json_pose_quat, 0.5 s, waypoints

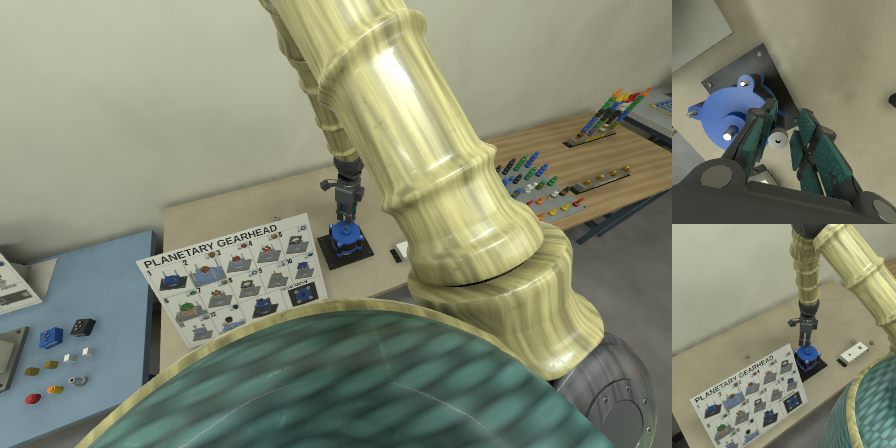R 609 -258 124, -1 0 -100, 70 -71 -1, 28. Base. Head -21 53. Camera 119 -26 792, 55 -22 -80, -37 -93 0
{"arm": {"position": [0.609, -0.258, 0.124], "rotation": [0.004, -0.925, -0.380, 0.004], "gripper": 0.028}, "base": [0.000, 0.000, 0.000], "head": [-0.375, 0.933]}

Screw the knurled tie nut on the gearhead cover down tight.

{"arm": {"position": [0.576, -0.290, 0.124], "rotation": [0.004, -0.925, -0.380, 0.002]}}
